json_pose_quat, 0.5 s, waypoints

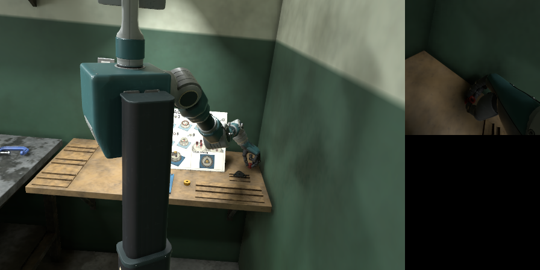R 337 -727 17, -1 1 -100, -49 -87 0, 12, tips 15 34 124, 24 61 125, 6 62 125, -10 40 59, -21 40 53. Base. Camera -784 253 757, 79 -48 -38, -48 -87 9
{"arm": {"position": [0.337, -0.727, 0.017], "rotation": [0.003, -0.967, 0.254, 0.006], "gripper": 0.012, "thumb": [0.015, 0.034, 0.124], "index": [0.024, 0.061, 0.125], "middle": [0.006, 0.062, 0.125], "ring": [-0.010, 0.040, 0.059], "little": [-0.021, 0.040, 0.053]}, "base": [0.000, 0.000, 0.000]}

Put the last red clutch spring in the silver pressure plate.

{"arm": {"position": [0.336, -0.728, 0.023], "gripper": 0.000, "thumb": [0.016, 0.040, 0.122], "index": [0.023, 0.057, 0.124], "middle": [0.006, 0.059, 0.124], "ring": [-0.010, 0.044, 0.056], "little": [-0.021, 0.041, 0.051]}}
